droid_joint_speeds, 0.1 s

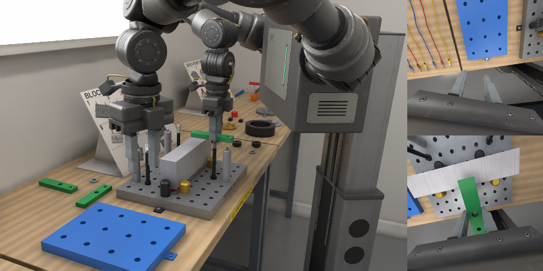R joints 110 -3 -103 140 -66 3 79, 286 -47 173, 0 0 -100, -46 -89 0, 30. L joints 125 45 -124 117 -72 18 -73, 471 330 242, 0 0 -100, -77 -64 0, 36. Torso joints 805. Base. Camera 424 982 514, -9 -94 -32, -100 9 3

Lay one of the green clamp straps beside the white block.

[-0.10, -0.03, -0.18, -0.02, 0.05, -0.18, -0.05, 0.85, 0.01, -0.01, 0.01, 0.00, -0.01, 0.01, 0.01, 0.68, -0.004, 0.000, 0.000, 0.00]
